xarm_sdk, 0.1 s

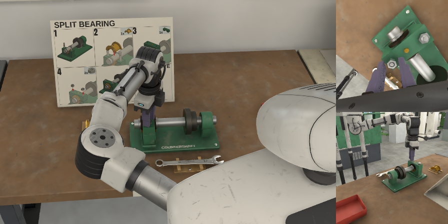R 794 12 1005, 0 0 -100, 71 -70 0, 26. Camera -80 343 1908, 67 -30 -68, -39 -92 3
arm.set_servo_cartesian([794.2, 11.6, 1005.5, 180.0, -0.1, 45.6])
arm.set_gripper_position(201)

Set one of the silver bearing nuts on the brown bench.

arm.set_servo_cartesian([794.2, 12.2, 1005.2, 180.0, -0.1, 16.6])
